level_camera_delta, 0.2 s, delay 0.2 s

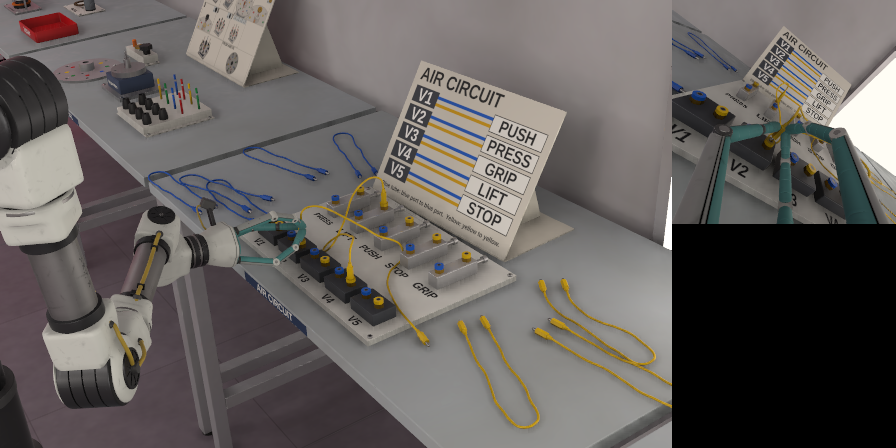R -129 829 1511, 83 14 53, 55 -11 -83, 5, tips 0 -12 198, 5 6 197, -4 5 197. Base. Camera 902, -3 48 88, 100 7 0

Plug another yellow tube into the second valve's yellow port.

R499509500500500500518t500525490i475483486m522483488 B500500500
